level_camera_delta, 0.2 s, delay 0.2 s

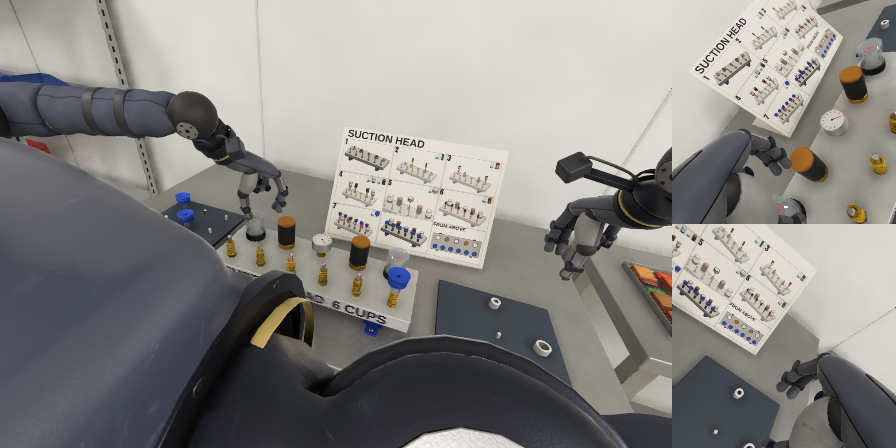R 384 282 371, 0 100 0, 33 0 95, 52, tips 15 13 124, 24 80 126, 6 80 126, -10 40 66, -21 39 60. L -124 338 543, 1 100 -3, -75 -1 -66, 49, tips 14 -15 124, 24 -79 125, 7 -79 125, -10 -41 66, -22 -39 60. Base. Camera 489, 5 55 83, 100 -8 0

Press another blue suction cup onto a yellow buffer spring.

R500500500t500500500i500500500m500500500l500500499 L412513548501493501500t500500500i500500500m500500500r500500500l501500500 B500500500
